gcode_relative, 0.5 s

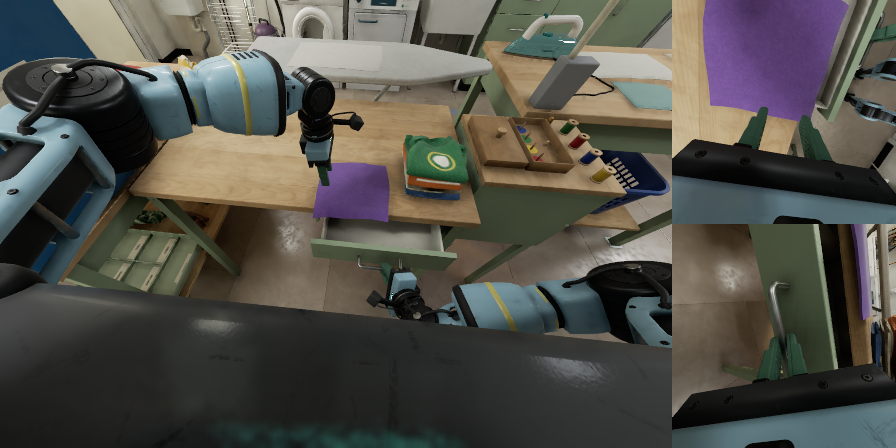R 417 -108 722, 80 26 -55, 57 0 82, 10. L 598 75 898, 0 -11 -99, -100 0 0, 44. Base. Head 6 57. Camera 170 7 1327, 54 5 -84, 10 -100 0

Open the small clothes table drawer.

T1 G91 G1 X-53.1 Y-0.6 Z1.0 A0.0 B0.0 C0.0 S0.1
